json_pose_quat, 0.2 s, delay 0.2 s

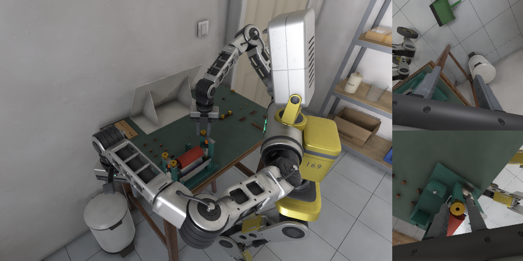R 348 -13 183, 0 0 -100, -96 -28 0, 31. L 480 372 220, 1 0 -100, 98 20 1, 60. Base. Camera 158 684 805, 23 -72 -65, -95 -32 2
{"right": {"position": [0.348, -0.013, 0.183], "rotation": [0.001, 0.799, -0.601, 0.000], "gripper": 0.031}, "left": {"position": [0.480, 0.372, 0.220], "rotation": [0.002, 0.633, 0.774, 0.002], "gripper": 0.060}, "base": [0.000, 0.000, 0.000]}

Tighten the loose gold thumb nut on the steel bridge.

{"right": {"position": [0.347, -0.012, 0.183], "rotation": [0.001, 0.945, -0.326, 0.000]}}
